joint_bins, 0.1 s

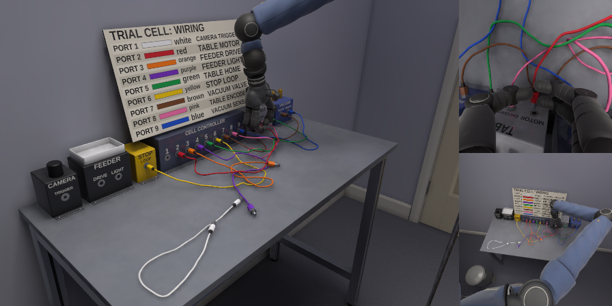R joints 93 63 -120 94 -74 -10 53, 660 -641 46, -9 -23 -97, 36 90 -25, 3, tips 0 -16 159, 15 6 161, -15 13 160. Torso joints 796. Camera 329 552 505, 33 -85 -41, -93 -36 0

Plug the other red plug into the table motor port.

128 128 128 128 128 128 128 0 128 128 128 128 128 128 128 128 128 128
